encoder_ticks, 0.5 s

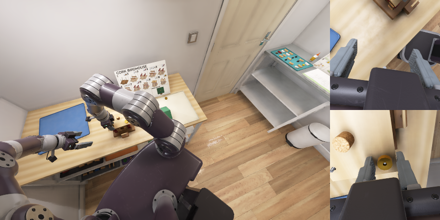R joints -13 42 32 78 0 28 134, 478 -94 133, 0 0 -100, -85 52 1, 40. L joints -3 29 42 73 45 42 -121, 491 62 209, 2 -48 -88, -100 -4 0, 94. Torso joints 877. Base. Head -52 59. Camera -15 -54 888, 32 -41 -85, -79 -61 0
1903,2524,2413,2933,2052,2372,3573,40,2016,2382,2528,2876,2559,2531,673,94,877,0,0,2048,1451,2714

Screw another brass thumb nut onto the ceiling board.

1900,2522,2413,2933,2042,2374,2846,40,2016,2382,2528,2876,2559,2531,673,94,877,0,0,2048,1452,2714
